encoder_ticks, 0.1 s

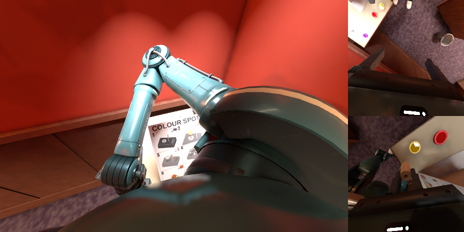R joints 96 19 -119 137 -107 67 78, 228 -63 122, -1 1 -100, 66 -75 -1, 25. L joints 128 34 -94 86 -59 109 -124, 434 165 490, 0 0 -100, 0 100 0, 110. Torso joints 505. Base. Head -50 44. Camera 82 -63 586, 46 -55 -70, -77 -64 0
3139,2264,690,3603,834,2805,2939,25,3501,2439,977,3028,1374,3285,634,110,505,0,0,2048,1480,2551

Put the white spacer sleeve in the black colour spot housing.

3217,2296,781,3638,972,2840,2904,0,3501,2440,977,3028,1374,3285,634,110,504,0,0,2048,1480,2551
